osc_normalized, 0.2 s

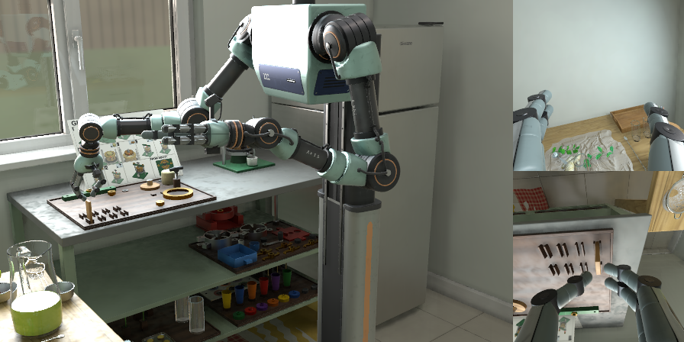R 576 -455 108, 5 -31 -95, 99 17 0, 16, tips 0 -17 145, 12 16 147, -12 16 147. L 548 250 418, 100 -2 8, -1 -98 -18, 126, tips 0 75 145, 12 -74 147, -12 -74 147. Base. Camera 893 1376 650, -43 -86 -26, -89 45 -1

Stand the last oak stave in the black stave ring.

[0.002, -0.002, -0.089, 0.000, 0.000, 0.000, 0.74, 0.000, 0.000, 0.000, 0.000, 0.000, 0.000, 0.000, 0.000, 0.000, 0.002, 0.001, -0.001, 0.000, 0.000, 0.000, -1.00, 0.000, 0.000, 0.000, 0.000, 0.000, 0.000, 0.000, 0.000, 0.000, 0.000, 0.000, 0.000]
